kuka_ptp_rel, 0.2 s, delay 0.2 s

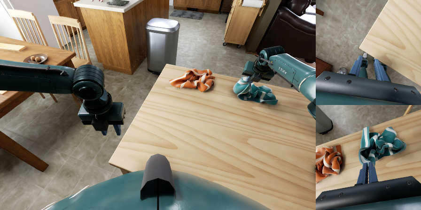R joints 72 32 -75 31 -116 54 28, 696 -451 952, 44 -21 -88, -43 -90 0, 5. L joints 98 43 -111 122 84 -73 79, 373 150 1001, 4 0 -100, 0 -100 0, 34. Torso joints 495. Base. Head 0 48. Camera 108 0 1422, 67 0 -74, 0 -100 0

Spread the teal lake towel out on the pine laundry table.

R: PTP_REL {A1 0.57, A2 2.07, A3 -0.47, A4 4.86, A5 -0.06, A6 1.94, A7 -1.98}
R: GRIP(6.5)
L: PTP_REL {A1 0.12, A2 1.00, A3 0.18, A4 0.71, A5 -0.56, A6 0.65, A7 -1.42}
L: GRIP(38.5)
